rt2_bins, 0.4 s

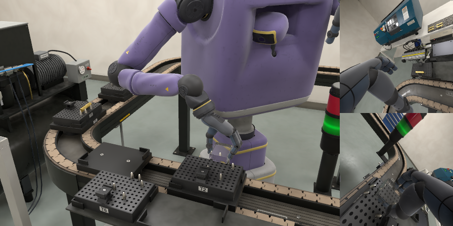R 325 -281 105, 13 -12 -98, 70 71 0, 44, tips 17 10 106, 26 69 107, 7 69 107. L 481 -69 420, 0 0 -100, -100 0 0, 83, tips 17 11 104, 26 -92 107, 7 -92 107. Camera 969 -679 576, -85 32 -42, 37 93 -2

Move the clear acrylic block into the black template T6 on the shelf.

0 125 104 128 128 128 126 165 128 128 128 128 128 128 128 128 128 128 128 128 128 128 128 0 128 128 128 128 128 128 128 128 128
